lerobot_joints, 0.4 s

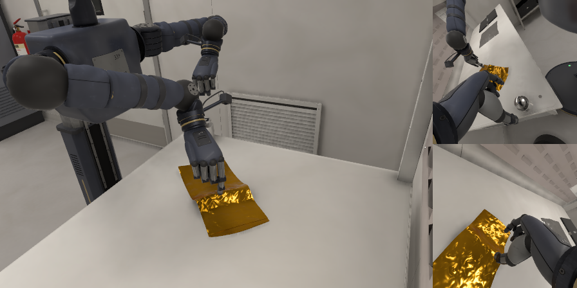R joints 104 29 -116 109 -118 86 -60, 543 -144 927, 0 -1 -100, 81 -59 1, 35, tips 15 13 124, 15 82 126, 6 44 73, -10 40 65, -21 39 58. L joints 83 75 -75 139 105 -61 -18, 330 164 1003, 0 0 -100, -17 98 0, 58, tips 15 2 125, 15 -97 126, 6 -44 75, -10 -40 66, -21 -39 59. Torso joints 669. Camera 884 -657 1381, -46 74 -49, 87 49 -8
{"right_j1.pos": 104.2, "right_j2.pos": 28.8, "right_j3.pos": -115.8, "right_j4.pos": 109.1, "right_j5.pos": -118.3, "right_j6.pos": 85.7, "right_j7.pos": -60.0, "right_grip.pos": 36, "right_thumb_x.pos": 15.2, "right_thumb_y.pos": 13.0, "right_thumb_z.pos": 124.4, "right_index_x.pos": 15.1, "right_index_y.pos": 82.1, "right_index_z.pos": 125.7, "right_middle_x.pos": 6.2, "right_middle_y.pos": 43.7, "right_middle_z.pos": 72.7, "right_ring_x.pos": -10.0, "right_ring_y.pos": 40.0, "right_ring_z.pos": 64.7, "right_little_x.pos": -21.4, "right_little_y.pos": 39.1, "right_little_z.pos": 58.1, "left_j1.pos": 82.6, "left_j2.pos": 74.7, "left_j3.pos": -74.9, "left_j4.pos": 139.1, "left_j5.pos": 105.3, "left_j6.pos": -61.1, "left_j7.pos": -17.9, "left_grip.pos": 60, "left_thumb_x.pos": 15.0, "left_thumb_y.pos": 2.4, "left_thumb_z.pos": 124.7, "left_index_x.pos": 14.8, "left_index_y.pos": -96.7, "left_index_z.pos": 125.7, "left_middle_x.pos": 6.4, "left_middle_y.pos": -43.8, "left_middle_z.pos": 74.6, "left_ring_x.pos": -10.2, "left_ring_y.pos": -39.9, "left_ring_z.pos": 66.2, "left_little_x.pos": -21.5, "left_little_y.pos": -38.9, "left_little_z.pos": 59.4, "t1.pos": 668.7}

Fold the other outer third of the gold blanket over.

{"right_j1.pos": 98.7, "right_j2.pos": 23.9, "right_j3.pos": -117.1, "right_j4.pos": 103.4, "right_j5.pos": -121.6, "right_j6.pos": 83.7, "right_j7.pos": -57.1, "right_grip.pos": 45, "right_thumb_x.pos": 15.2, "right_thumb_y.pos": 7.3, "right_thumb_z.pos": 124.4, "right_index_x.pos": 15.1, "right_index_y.pos": 86.5, "right_index_z.pos": 125.7, "right_middle_x.pos": 6.2, "right_middle_y.pos": 43.7, "right_middle_z.pos": 74.1, "right_ring_x.pos": -9.9, "right_ring_y.pos": 40.1, "right_ring_z.pos": 66.0, "right_little_x.pos": -21.1, "right_little_y.pos": 39.2, "right_little_z.pos": 59.5, "left_j1.pos": 82.6, "left_j2.pos": 74.7, "left_j3.pos": -74.9, "left_j4.pos": 139.1, "left_j5.pos": 105.3, "left_j6.pos": -61.1, "left_j7.pos": -17.9, "left_grip.pos": 60, "left_thumb_x.pos": 15.1, "left_thumb_y.pos": 2.4, "left_thumb_z.pos": 124.8, "left_index_x.pos": 14.8, "left_index_y.pos": -96.6, "left_index_z.pos": 125.7, "left_middle_x.pos": 6.3, "left_middle_y.pos": -44.0, "left_middle_z.pos": 74.3, "left_ring_x.pos": -10.4, "left_ring_y.pos": -40.1, "left_ring_z.pos": 65.5, "left_little_x.pos": -20.7, "left_little_y.pos": -39.2, "left_little_z.pos": 59.4, "t1.pos": 668.7}
